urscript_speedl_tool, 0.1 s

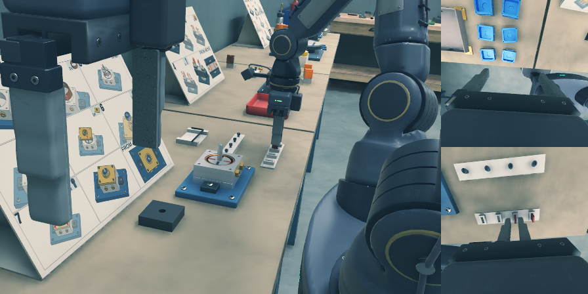R 159 363 1006, 0 100 0, 27 0 96, 16. L -65 118 268, 0 100 0, 28 0 96, 110. Base. Camera 402, 2 36 93, 100 -7 0

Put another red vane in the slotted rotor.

speedl(in_tool([0.002, 0.004, 0.003, 0.00, -0.03, 0.00]), a=5) # right
rq_move(219) # right
speedl(in_tool([-0.003, -0.001, 0.000, 0.00, 0.00, 0.00]), a=5) # left
rq_move(0) # left
set_base([0.000, 0.000, 0.00])
